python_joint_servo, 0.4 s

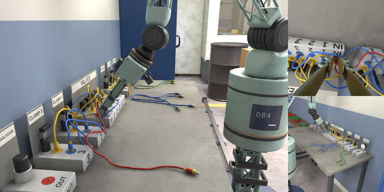R joints 57 40 132 37 -30 -7, 347 -670 918, 3 -60 -80, 100 4 0, 21. Torso joints 155. Camera 1160 -371 1249, -94 -16 -31, -17 99 -1
arm.servo_j([0.990, 0.703, 2.307, 0.644, -0.529, -0.128])
arm.gripper.move(0.021)
torso.move(0.155)

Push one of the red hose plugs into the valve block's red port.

arm.servo_j([0.974, 0.601, 2.358, 0.703, -0.457, -0.155])
arm.gripper.move(0.026)
